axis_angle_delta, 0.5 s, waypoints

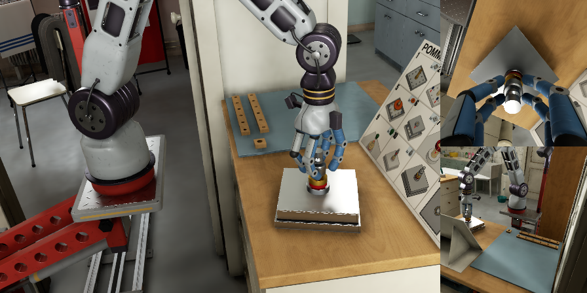R 732 -194 104, -1 -1 -100, 86 52 -1, 28, tips 18 -22 146, 18 22 146, -18 22 147, -18 -22 147. Base. Camera 519 -952 600, 2 87 -48, 99 -8 -11

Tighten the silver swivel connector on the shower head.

position: 0.0 0.0 -0.1; rotation: 0.01 0.06 1.00 1.2; gripper: 2.0; thumb: 0.0 0.4 0.0; index: 0.0 -0.4 0.0; middle: 0.0 -0.5 0.0; ring: 0.0 0.5 0.0
base: 0.0 0.0 0.0
